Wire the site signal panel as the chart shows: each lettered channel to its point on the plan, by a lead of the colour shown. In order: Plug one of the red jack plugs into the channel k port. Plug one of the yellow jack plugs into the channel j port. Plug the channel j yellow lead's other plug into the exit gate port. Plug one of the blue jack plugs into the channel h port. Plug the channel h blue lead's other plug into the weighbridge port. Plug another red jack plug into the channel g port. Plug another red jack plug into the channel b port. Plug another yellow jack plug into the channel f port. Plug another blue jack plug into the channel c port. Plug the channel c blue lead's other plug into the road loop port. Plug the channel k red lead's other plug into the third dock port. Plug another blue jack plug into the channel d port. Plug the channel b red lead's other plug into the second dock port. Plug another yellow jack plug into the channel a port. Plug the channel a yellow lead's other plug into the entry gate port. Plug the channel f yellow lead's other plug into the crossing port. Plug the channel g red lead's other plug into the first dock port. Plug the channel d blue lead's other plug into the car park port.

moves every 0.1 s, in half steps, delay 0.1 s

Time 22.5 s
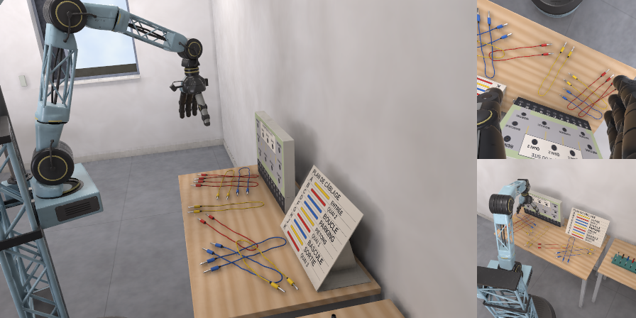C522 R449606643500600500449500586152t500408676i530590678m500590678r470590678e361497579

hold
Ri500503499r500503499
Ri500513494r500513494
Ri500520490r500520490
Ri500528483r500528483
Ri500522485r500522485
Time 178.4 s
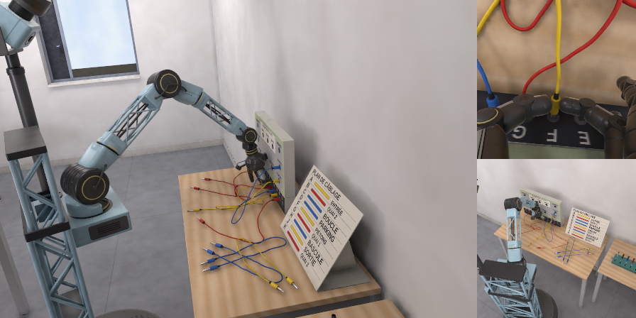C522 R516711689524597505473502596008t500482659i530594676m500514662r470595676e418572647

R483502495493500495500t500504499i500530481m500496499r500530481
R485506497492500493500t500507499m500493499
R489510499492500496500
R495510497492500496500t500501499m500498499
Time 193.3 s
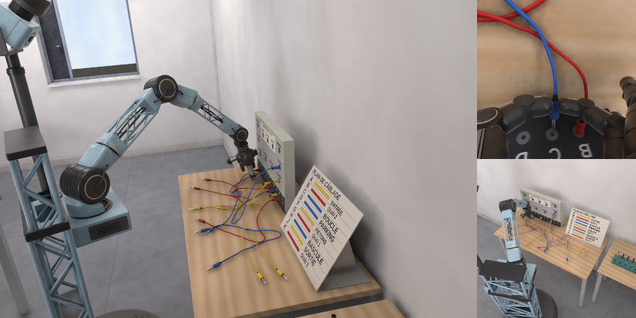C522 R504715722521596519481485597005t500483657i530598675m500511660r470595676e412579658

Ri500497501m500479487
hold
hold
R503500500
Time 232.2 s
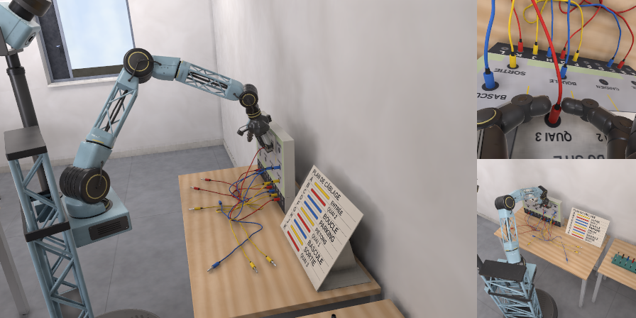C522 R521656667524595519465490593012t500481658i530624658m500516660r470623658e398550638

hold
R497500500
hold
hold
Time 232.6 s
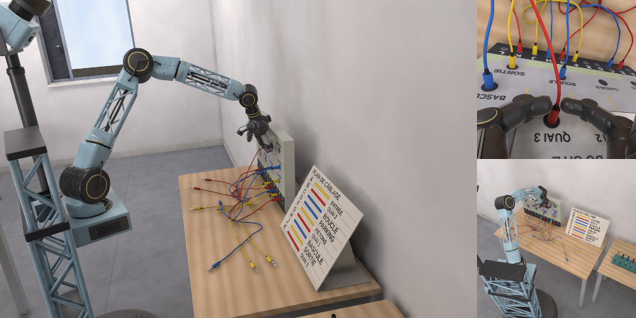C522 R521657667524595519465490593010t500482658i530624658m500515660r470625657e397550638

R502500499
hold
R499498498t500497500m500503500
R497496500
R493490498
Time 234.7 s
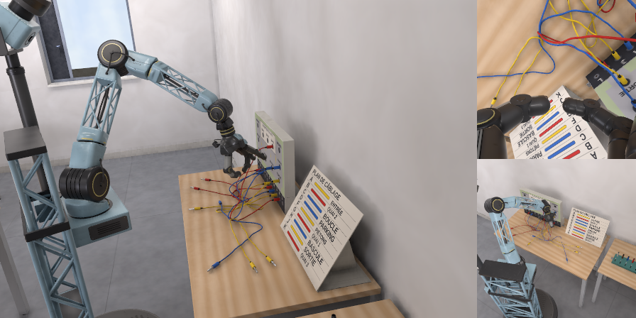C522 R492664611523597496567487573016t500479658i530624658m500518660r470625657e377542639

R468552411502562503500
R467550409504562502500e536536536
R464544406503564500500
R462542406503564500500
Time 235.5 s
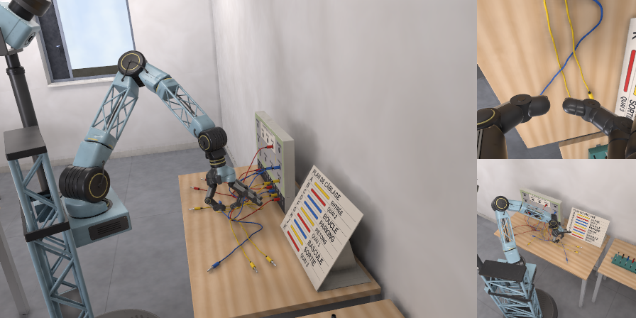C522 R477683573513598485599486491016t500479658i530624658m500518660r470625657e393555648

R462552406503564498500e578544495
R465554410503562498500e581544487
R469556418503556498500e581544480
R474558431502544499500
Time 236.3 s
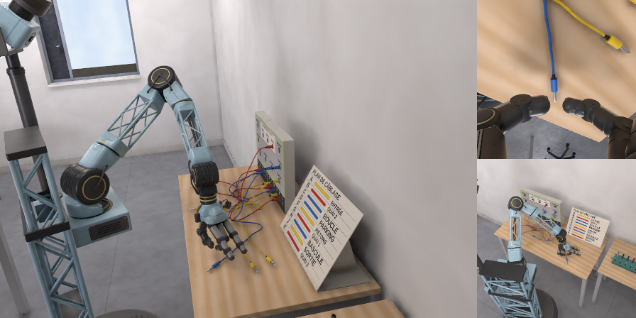C522 R465705544504598483569485429016t500479658i530624658m500518660r470625657e422571642

R501510502500500500500
hold
hold
hold
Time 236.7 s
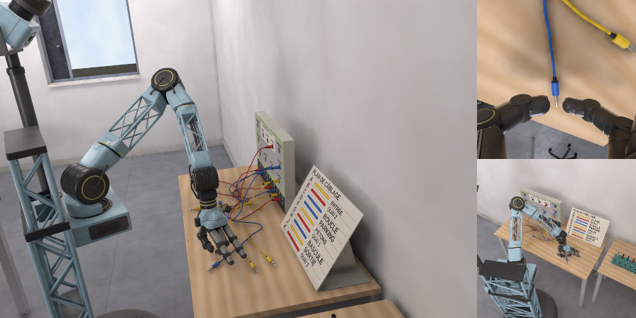C522 R465708544504598483568485429016t500479658i530624658m500518660r470625657e424573642

hold
hold
R502500499
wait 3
R502514499500496500500
R505532496500490500500
R503548495500488500500
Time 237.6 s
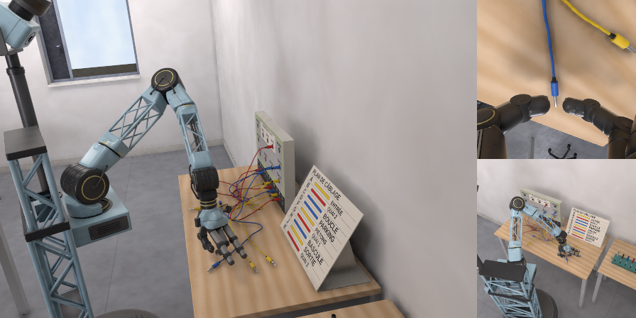C522 R465709543504598483569485429016t500479658i530624658m500518660r470625657e425573641

R502552496500488500500e532518480
R502542499499490498500e524520489
R503528500t500503500m500498500
R501514502t500506500m500495500
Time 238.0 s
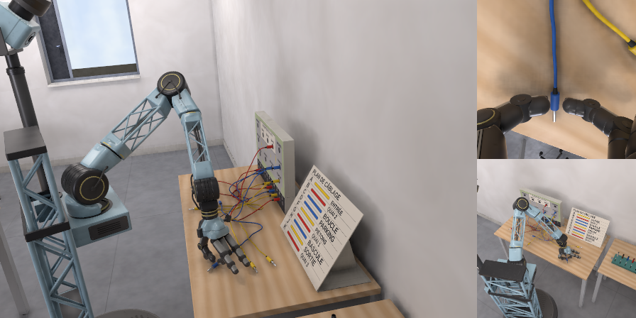C522 R466719543505598483575485435016t500479658i530624658m500518660r470625657e430576637

R500506500502500499500m500495500
Rt500505500m500495500
Rt500499499m500499499
Rt500501498i500499500m500495497r500497502
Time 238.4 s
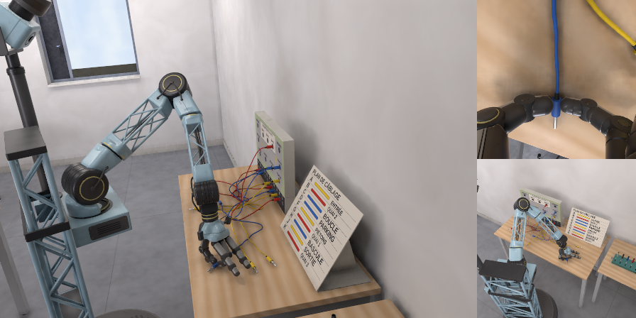C522 R466720543506598483575484436007t500484658i530624658m500515661r470625657e432577637

Ri500498501r500495504
R500494500t500503499i500498502m500495498r500494505
R500484500
R500472500i500502498r500496503
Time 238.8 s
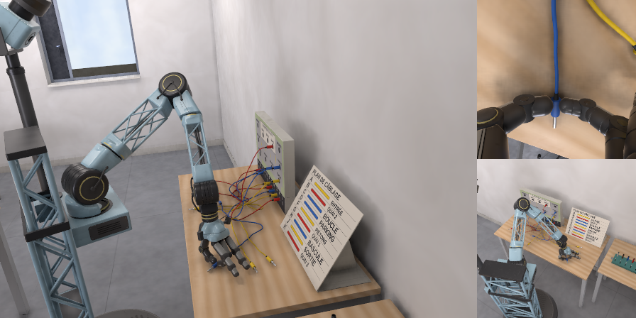C522 R466720543506598483575484436006t500483658i530618663m500513660r470620660e431576636

R500460500t500503498r500497502
R502454499m500495498e475480510
R499458498
R499474498
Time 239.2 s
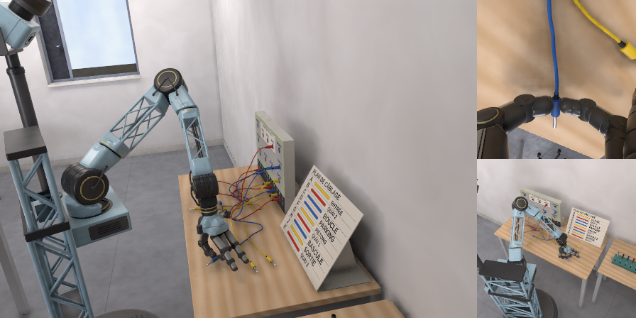C522 R466713543507598484575484436006t500484658i530616664m500513660r470616664e427572637

Rt500504498i500503497m500494497r500498502
Ri500503498m500493497r500497502
Rt500505498i500503498m500492496r500496503
hold
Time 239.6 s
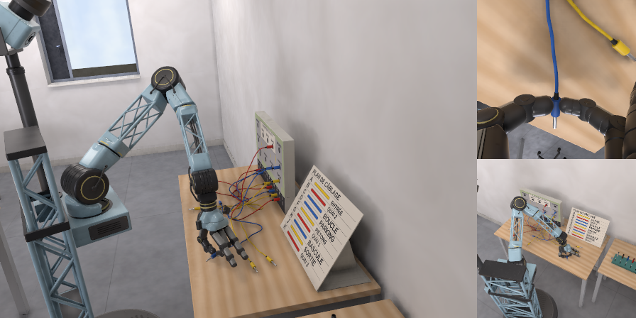C522 R466709543506598484575484436006t500484658i530614666m500513660r470615665e425571638

R502496499t500506497i500501499m500490495r500497502
R505480503500496500500
R509460508502490499500t500507496i500498501m500489494r500497502
R514430515503482500500t500508496i500497502m500488494r500497502e454458500
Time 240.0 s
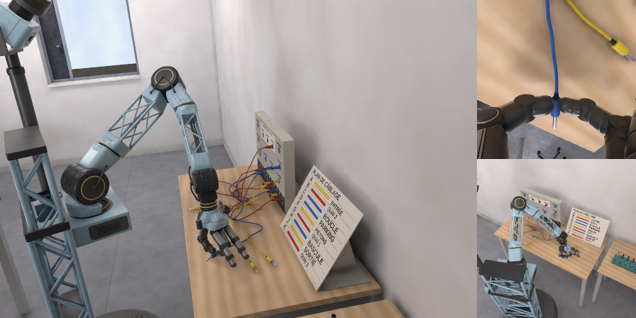C522 R466708543506598484576484436006t500484658i530616664m500513660r470611667e424570638

R520408515504478499500i500495503m500487493r500496502e443448499
R522394516504474499500t500509495i500494504r500496502e437444494
R522390516504472499500i500493504m500485492r500497502e436442487
R521388514504470502500t500510494i500493504m500485491r500498502e435446485
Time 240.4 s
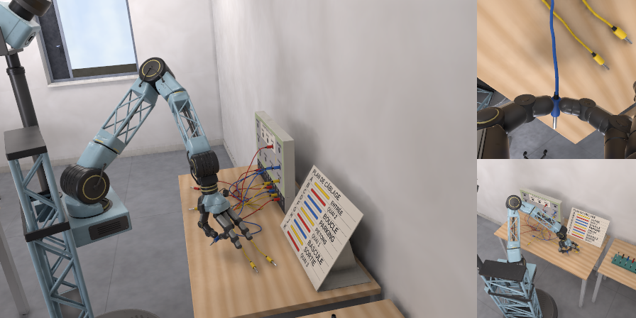C522 R470691546510599487584485448006t500484658i530611667m500513660r470607670e413559638

R518388514502470503500i500494504m500484490r500497502e438452485
R518388514500466503500e439458490
R520390520498462504500t500511494i500496502m500482490r500496502e441462493
R521392524495462504500e443466492
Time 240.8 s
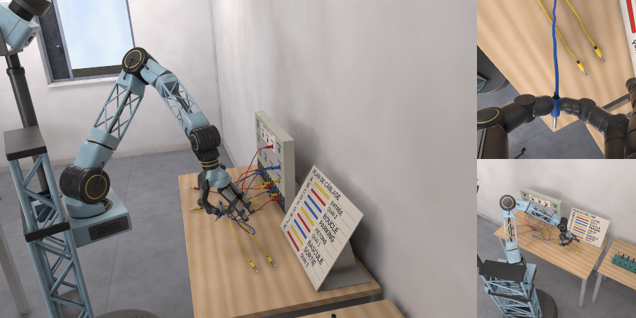C522 R474668549512599491594486467005t500484658i530604672m500513660r470603672e399549635

R521392524494462505500t500512493i500497501m500481488r500497502e444470490
R520392522494460505500i500497502m500480487r500497502e448470485
R520392520495460504500t500513492i500496502r500496502e452472481
R519394518494460502500e456472479
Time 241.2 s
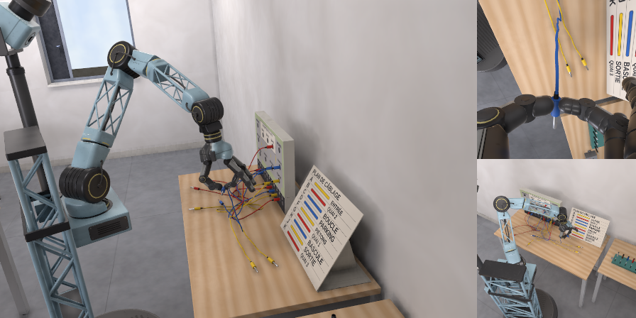C522 R478646553512599490599488495005t500484658i530600673m500513661r470600674e387542633

R518398519494460502500i500496501m500479486r500497501e457472475
R516400520494460502500e460470468
R515402516496460501500i500498501r500498501e462470461
R510402513498460501500e461470454
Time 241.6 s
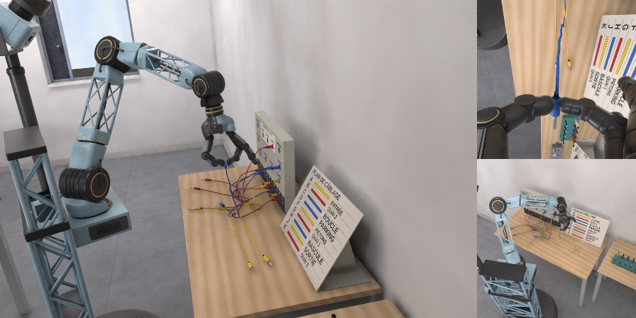C522 R482625557514599490597489523005t500484658i530595675m500513661r470596675e378536628

R506402511501462502500e465470449
R507400509501462502500e470470442
R512398506500460500500e476470437
R511400501500460500500e482474435
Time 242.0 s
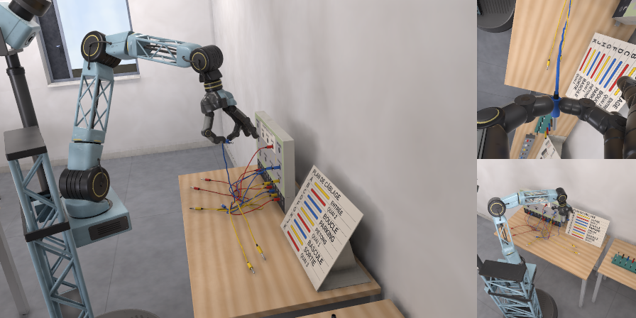C522 R483604560516598493587490549005t500484658i530595676m500513661r470595676e370530618

R509402498501460502500e487476434
R504404499501460502500e490480432
R504404499501462502500e492482435
R504404502500462500500e500486439
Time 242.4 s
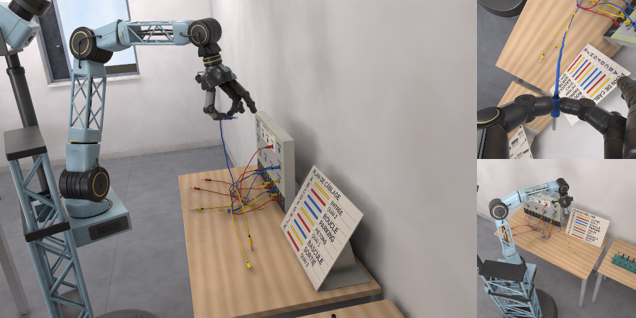C522 R485584560517598497569490572005t500484658i530595676m500513661r470595676e367525605

R507404502500464500500e510490449
R504406502501466502500e518496461
R502408499501466502500e529502485
R499412498503466500500e535506496
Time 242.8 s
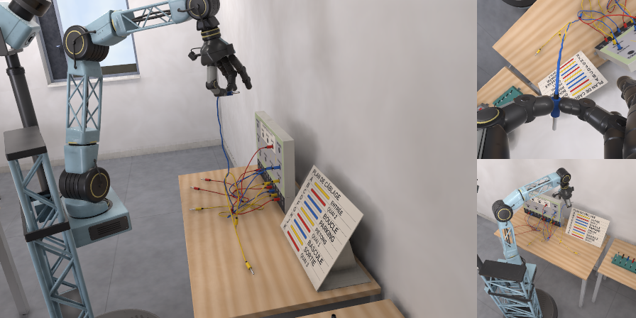C522 R486564560517599502548490587005t500484658i530595676m500513661r470595676e368523595

R500418503501468502500e540508499
R500422503500472500500e547512504
R504436502500476500500e546512500
R504452502501480502500e540510496
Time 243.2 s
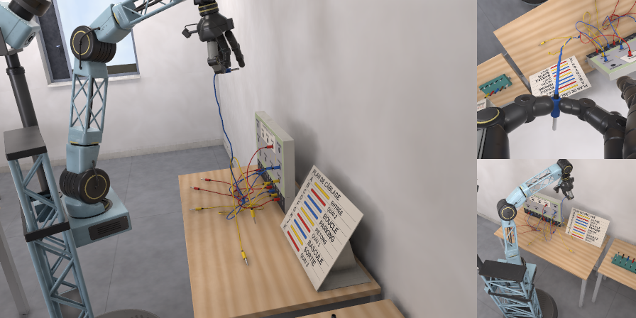C522 R486546560516598506527490596005t500484658i530595676m500513661r470595676e375524594

R504474499
hold
hold
R498500501500500500500
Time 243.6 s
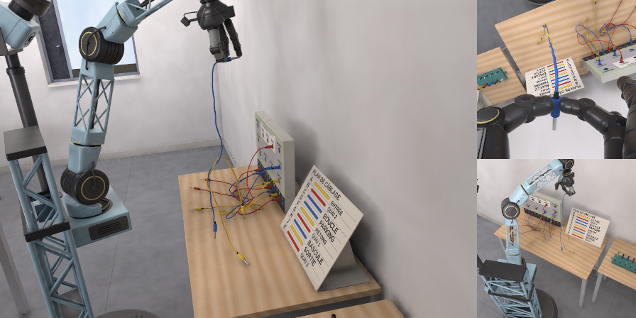C522 R487540561515599507518490598005t500484658i530595676m500513661r470595676e381525593

hold
hold
hold
hold
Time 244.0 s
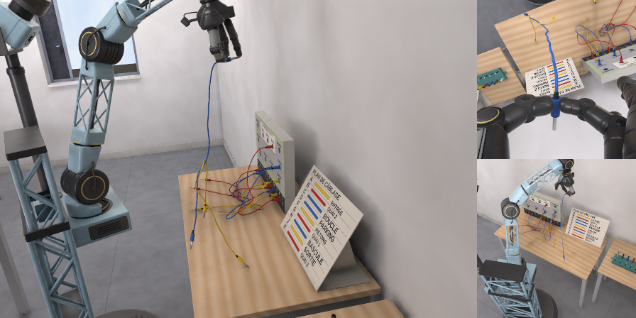C522 R486540561515599507518490598005t500484658i530595676m500513661r470595676e380525593

hold
hold
hold
hold
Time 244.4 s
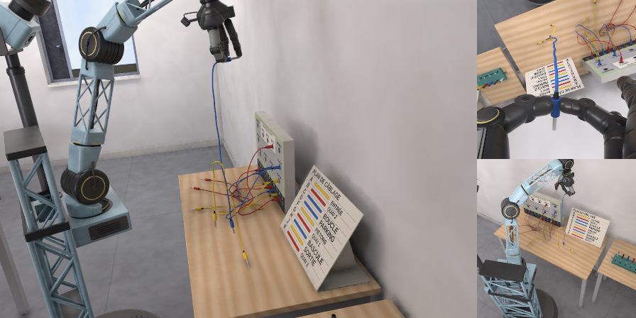C522 R486540561515599507518490598005t500484658i530595676m500513661r470595676e380525593

hold
hold
hold
hold
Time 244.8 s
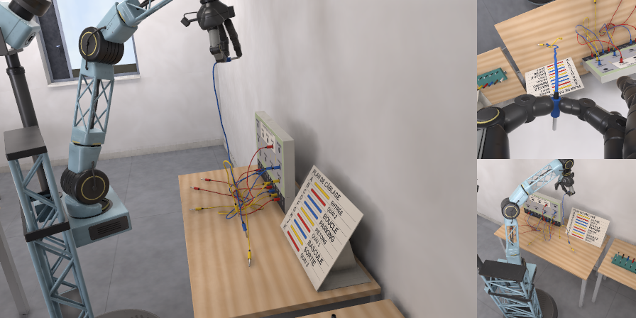C522 R486540561515599507518490598005t500484658i530595676m500513661r470595676e380525593

hold
hold
hold
hold
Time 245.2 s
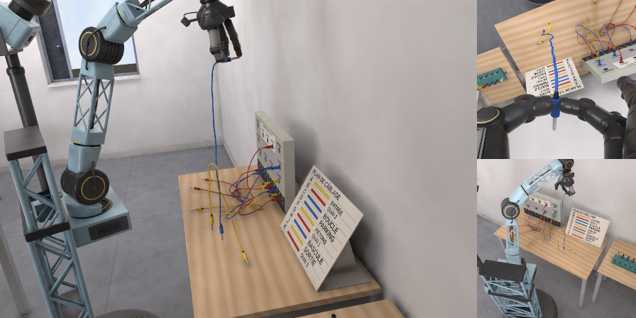C522 R486540561515599507518490598005t500484658i530595676m500513661r470595676e380525593

hold
hold
hold
hold
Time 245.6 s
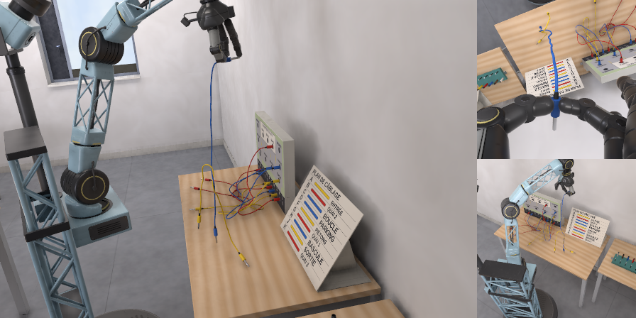C522 R486540561515599507518490598005t500484658i530595676m500513661r470595676e380525593

hold
hold
hold
hold
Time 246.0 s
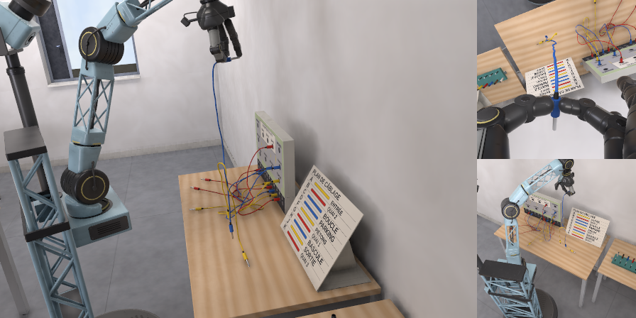C522 R486540561515599507518490598005t500484658i530595676m500513661r470595676e380525593

hold
hold
hold
hold
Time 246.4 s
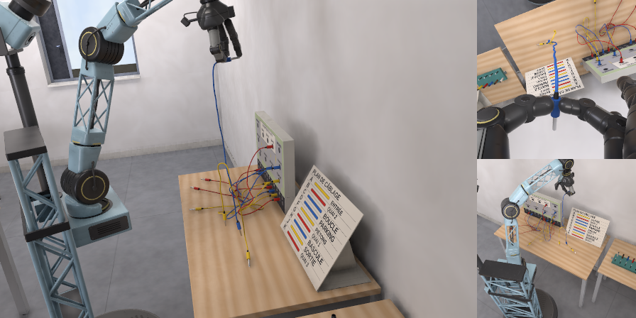C522 R486540561515599507518490598005t500484658i530595676m500513661r470595676e380525593

hold
hold
hold
hold
